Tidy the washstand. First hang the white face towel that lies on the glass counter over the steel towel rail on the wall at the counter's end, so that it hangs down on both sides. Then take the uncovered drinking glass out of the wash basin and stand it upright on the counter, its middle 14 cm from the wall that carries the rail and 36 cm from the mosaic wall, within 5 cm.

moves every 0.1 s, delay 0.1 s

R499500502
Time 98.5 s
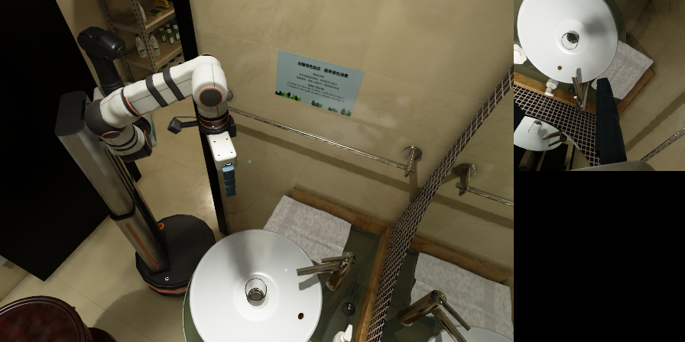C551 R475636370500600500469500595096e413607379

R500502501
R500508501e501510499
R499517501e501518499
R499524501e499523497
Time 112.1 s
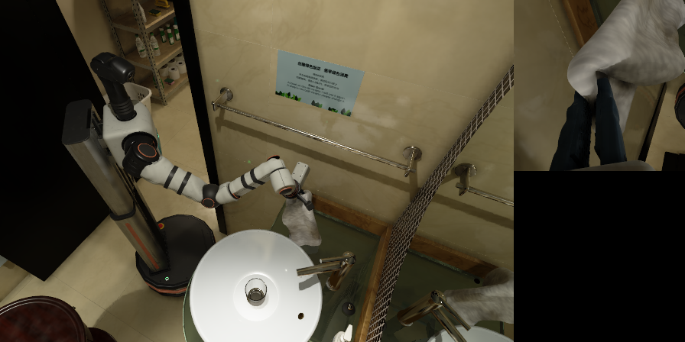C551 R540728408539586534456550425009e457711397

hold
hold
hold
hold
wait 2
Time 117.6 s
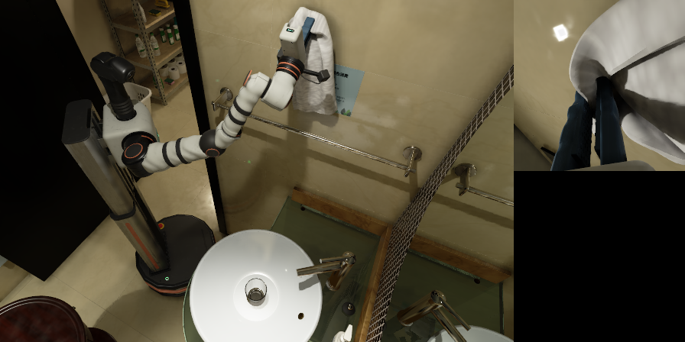C551 R536589449543455579521589539008e464662412

R512543493488501507500
R512543493487500507500
R511543494486500507500
R510543493486501507500
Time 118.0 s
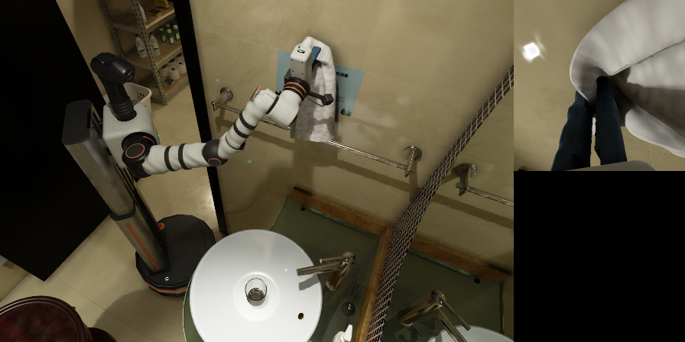C551 R542608445547474584512597523008e465668408

R510545492486501508500
R510545491487501508500
R511546492487501507500
R512545493487501507500
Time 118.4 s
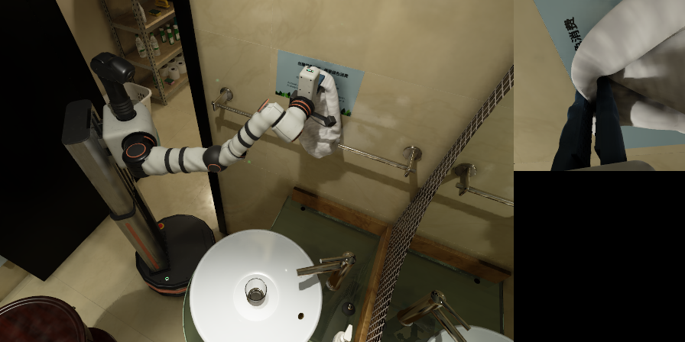C551 R547628441550496586502600504008e466671405

R510538495489500506500
R505528496491500504500
R501514498
R498503500498501501500
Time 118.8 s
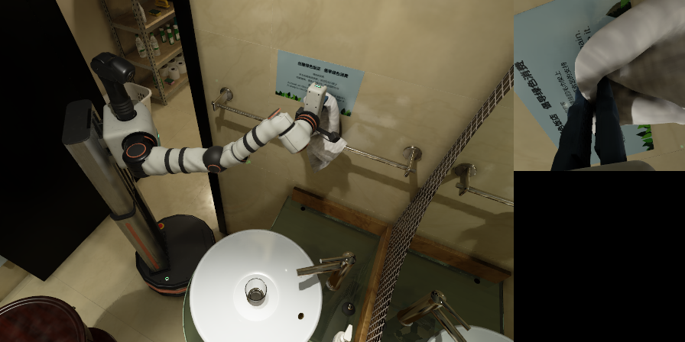C551 R551641438550509586496600492008e466671405

R497499501
hold
hold
hold
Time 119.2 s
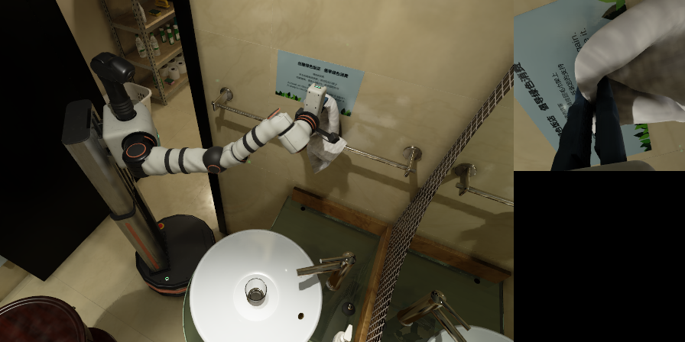C551 R551641438551510586495600492008e466671405

hold
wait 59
R495486504503499498500
R491472506507499496500
R487460509509499495500
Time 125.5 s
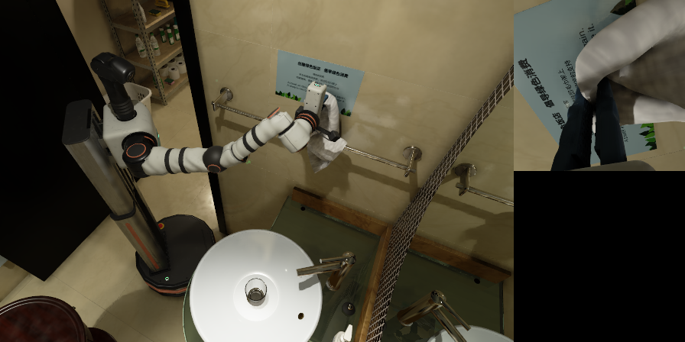C551 R550635439550504586498600497008e465670405

R485454512511499493500
R484452512513499492500
R485453511514499492500
R486453510514499493500
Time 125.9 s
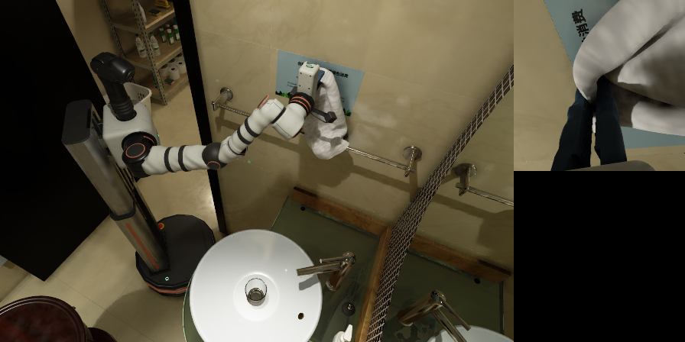C551 R544615444548484586508599514008e465668407

R485453511514499493500
R485453511513499492500
R485453511513499492500
R484455509513499492500
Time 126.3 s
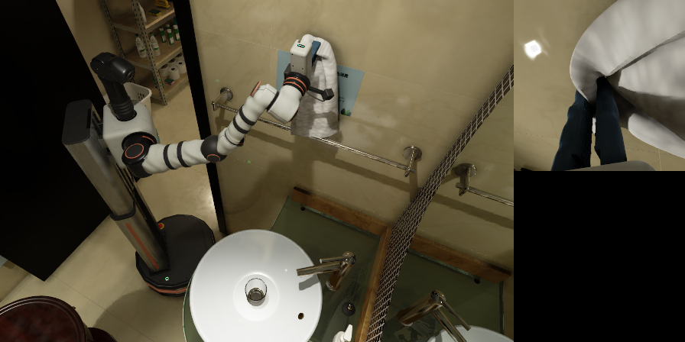C551 R539595448544463582517593533008e464662411

R483457508513500493500
R487465507511500494500
R491475506508500495500
R494486504
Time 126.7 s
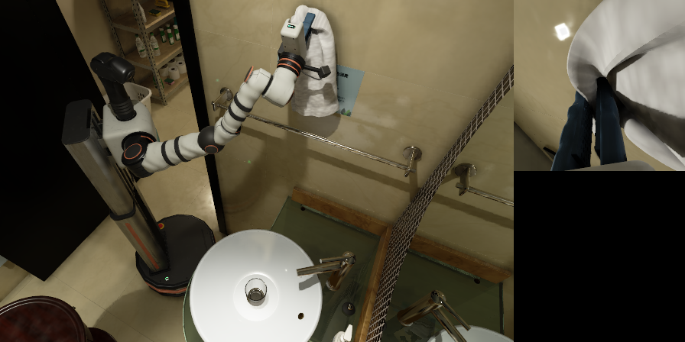C551 R534580451540448575524585546008e462657414

hold
hold
hold
hold
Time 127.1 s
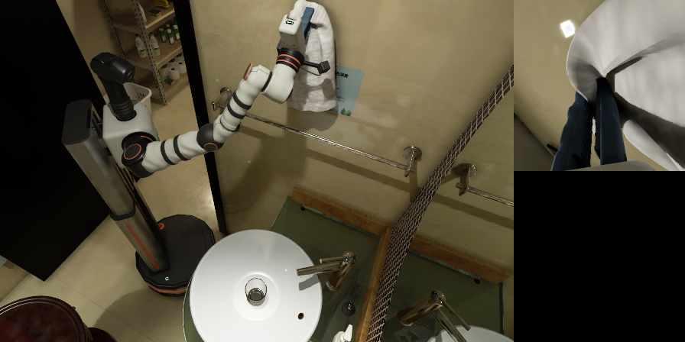C551 R533579451539447575525585547008e462656414

hold
hold
hold
hold
